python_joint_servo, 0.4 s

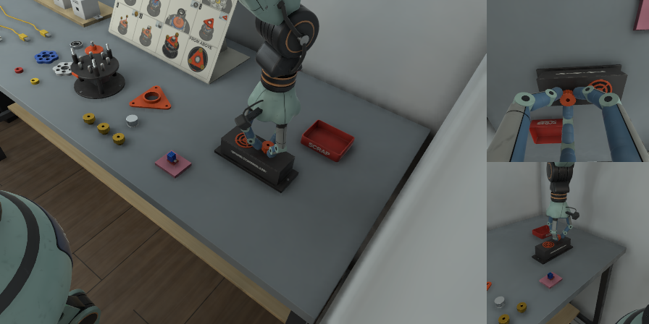R joints 16 38 101 2 37 -81, 495 -146 72, 1 0 -100, 45 89 1, 21, tips 0 -18 146, 16 9 146, -16 9 146. Torso joints 321. Base. Camera 65 -444 565, 53 44 -73, 69 -72 7
arm.servo_j([0.286, 0.661, 1.755, 0.038, 0.649, -1.419])
arm.gripper.move(0.021)
arm.move_thumb(0.000, -0.018, 0.146)
arm.move_index(0.016, 0.009, 0.146)
arm.move_middle(-0.016, 0.009, 0.146)
torso.move(0.321)
base.move(0.000, 0.000, 0.000)

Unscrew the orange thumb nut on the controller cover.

arm.servo_j([0.286, 0.660, 1.754, 0.038, 0.652, -2.261])
arm.gripper.move(0.006)
arm.move_thumb(0.000, -0.010, 0.143)
arm.move_index(0.007, 0.002, 0.141)
arm.move_middle(-0.008, 0.004, 0.142)
